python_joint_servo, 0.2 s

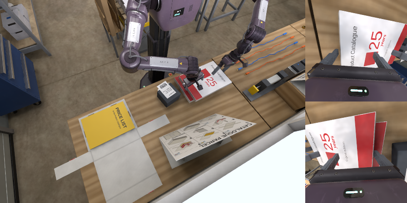R joints 68 38 -87 103 -64 -9 149, 431 -31 98, 0 37 -93, 0 -93 -37, 110. L joints 71 60 -89 108 -62 1 134, 431 177 100, 0 -37 -93, 0 -93 37, 110. Torso joints 835. Base. Camera 733 -508 908, -36 19 -91, 47 88 1
right.servo_j([1.192, 0.661, -1.511, 1.803, -1.115, -0.148, 2.600])
right.gripper.move(0.110)
left.servo_j([1.232, 1.051, -1.554, 1.877, -1.083, 0.024, 2.341])
left.gripper.move(0.110)
torso.move(0.835)
base.move(0.000, 0.000, 0.000)

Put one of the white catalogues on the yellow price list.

right.servo_j([1.186, 0.659, -1.513, 1.799, -1.110, -0.153, 2.596])
left.servo_j([1.227, 1.050, -1.555, 1.876, -1.078, 0.019, 2.339])
